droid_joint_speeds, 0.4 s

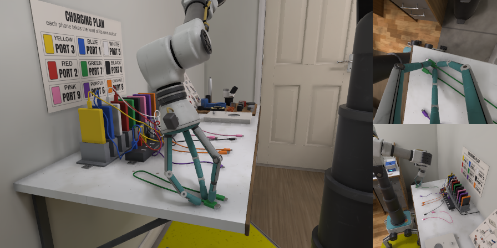R joints 70 6 -120 94 86 -54 107, 322 125 15, -33 10 -94, 89 -30 -34, 17, tips 0 -18 199, 12 7 200, -11 6 199. Torso joints 514. Base. Camera 214 562 286, 30 -92 -25, -95 -30 -2

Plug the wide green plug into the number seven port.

[0.00, 0.00, 0.00, 0.00, 0.00, 0.00, 0.00, 0.93, 0.000, 0.000, 0.000, -0.013, -0.008, -0.003, 0.005, -0.002, 0.000, 0.000, 0.000, 0.000, 0.000]
